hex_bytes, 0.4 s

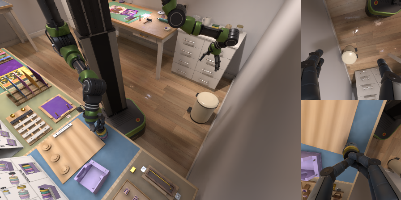R -244 646 360, 0 100 0, 27 0 96, 0, tips 0 0 143, 12 3 145, -12 3 145. L 448 593 867, 0 100 0, -59 0 81, 126, tips 0 75 145, 12 -74 147, -12 -74 147. Base. Camera 761, 2 76 65, 100 -3 0

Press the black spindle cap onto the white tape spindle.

804803850800800800FFF8008008008008008008008008007FE8057FE800800800000800800800800800800800800800800800800
